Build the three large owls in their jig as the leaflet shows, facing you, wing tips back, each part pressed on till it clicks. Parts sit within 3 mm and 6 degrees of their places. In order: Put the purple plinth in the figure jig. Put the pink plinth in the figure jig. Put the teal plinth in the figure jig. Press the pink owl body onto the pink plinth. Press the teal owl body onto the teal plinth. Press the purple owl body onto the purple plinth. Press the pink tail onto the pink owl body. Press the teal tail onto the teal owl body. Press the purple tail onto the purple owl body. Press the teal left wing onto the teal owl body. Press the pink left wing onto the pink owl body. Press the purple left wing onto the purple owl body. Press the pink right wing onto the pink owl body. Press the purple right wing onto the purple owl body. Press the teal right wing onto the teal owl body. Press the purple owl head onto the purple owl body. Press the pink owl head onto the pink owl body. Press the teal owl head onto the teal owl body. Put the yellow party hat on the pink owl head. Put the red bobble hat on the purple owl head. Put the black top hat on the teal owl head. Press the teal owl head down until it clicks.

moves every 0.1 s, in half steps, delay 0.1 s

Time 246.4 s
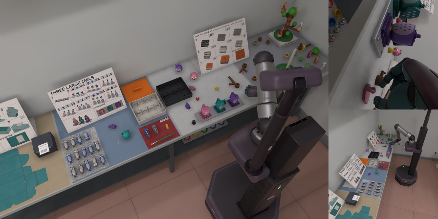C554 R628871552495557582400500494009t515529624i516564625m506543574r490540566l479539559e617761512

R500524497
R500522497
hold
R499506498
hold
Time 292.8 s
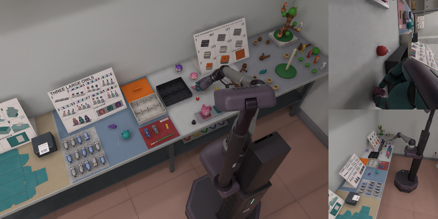C554 R542876565453577544432500427004t515533625i516561626m506544574r490540566l479539560e613794492

R499496498t500505500
R499494498t500502499i500496499
R499488498t501506498i501491498m500500499r500500499l500501499
R500478497t501509496i502487496m500500497r500500497l500500498
R500466497t501507497i501491497l501500497
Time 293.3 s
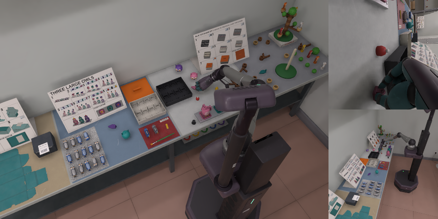C554 R542875565453577544432500427000t515536624i516558626m506544574r490540566l479539559e613794492

R500454497t501504499i501495499m500500497r500500497l501500497
R499450498m500500497r500500497
R499450498i501496499m500500497l500501498
R500462497m500500497r500501498
hold
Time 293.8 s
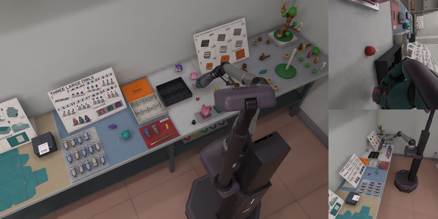C554 R542866565453577544432500427000t515536624i516557626m507544569r490540561l479540555e615787491

R500490497
hold
hold
R499472496498502501500
R500446490493506501500t500504499i500497499
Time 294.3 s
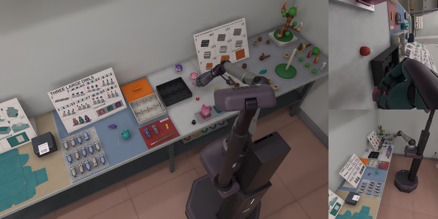C554 R542864565453577544432500427000t515536624i516557626m507544567r491541560l479540555e615786491

R501416476481518505500
R500406459467530506500
R502414445455542510500
R502428435446550512500
R504448431440556514500
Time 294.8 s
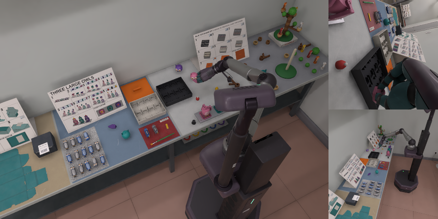C554 R542848557458584535419482445000t515536624i516557626m507544567r491541560l479540555e621773485

R502462429437558514500
R504474428436558515500
R504482428436558515500i501496499
R507488428436558515500t501506498i501494498
R506492427437556514500i501493498m500500499r499501499l500501499
